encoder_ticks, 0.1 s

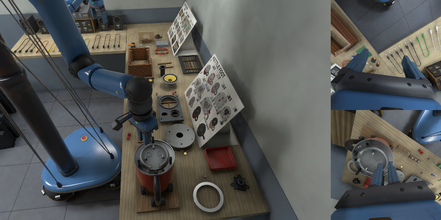R joints 85 16 92 0 -107 -88, 117 -662 248, 0 0 -100, -4 100 0, 16. L joints 12 18 97 0 -114 -3, 520 311 288, 0 0 -100, -16 99 0, 94. Torso joints 845. Base. Camera -138 -1041 841, 49 52 -70, 73 -68 0
3018,2229,3090,2049,826,1051,16,2185,2250,3148,2048,746,2016,94,845,0,0,2048

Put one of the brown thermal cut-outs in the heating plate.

3019,2238,3070,2049,834,1050,16,2176,2248,3153,2045,743,2023,94,845,0,-19,2049
